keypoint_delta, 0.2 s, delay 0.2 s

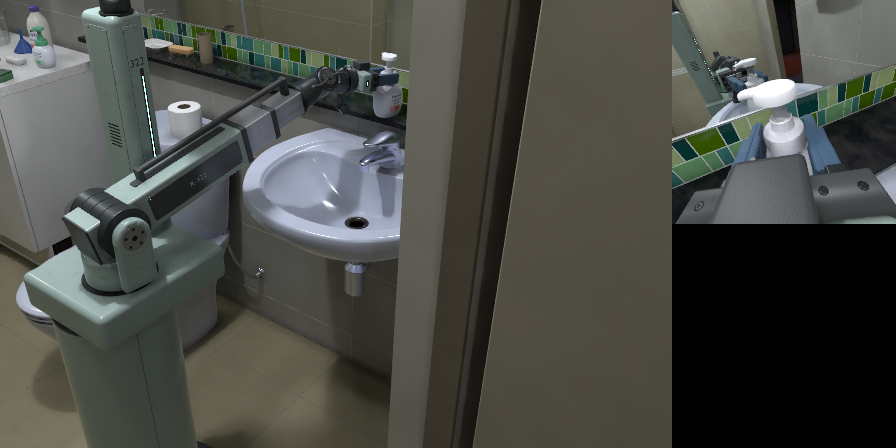R 144 599 1791, 82 11 56, 57 0 -82, 47. Camera 1713, 0 52 86, 100 0 0

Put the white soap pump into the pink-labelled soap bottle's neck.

R500502500506500492494500508
